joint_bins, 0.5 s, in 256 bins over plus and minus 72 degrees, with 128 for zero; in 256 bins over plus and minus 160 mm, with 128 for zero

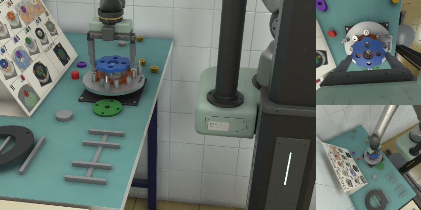R joints -46 37 45 112 -36 46 111, 115 470 98, 0 1 -100, 0 -100 -1, 103. Torso joints 532. Camera -1028 182 614, 86 12 -49, 14 -99 1

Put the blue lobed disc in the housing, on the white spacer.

126 130 126 129 126 125 130 216 128
